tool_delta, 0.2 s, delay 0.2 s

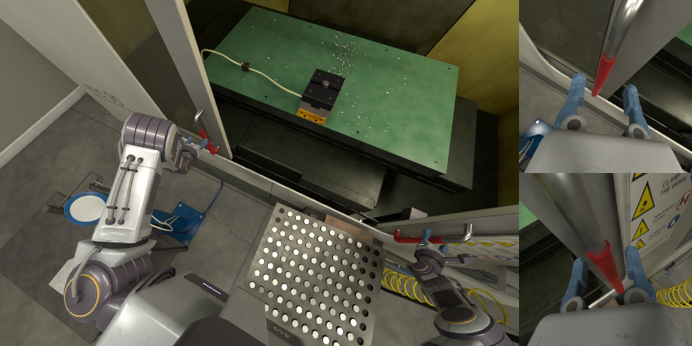R 649 686 1, 73 38 57, 62 0 -79, 54. L -269 651 401, 9 50 86, 100 0 -10, 54. Base. Camera 718, 0 93 36, 100 0 0

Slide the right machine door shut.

R500500501500500500459 L500500500 B500500500
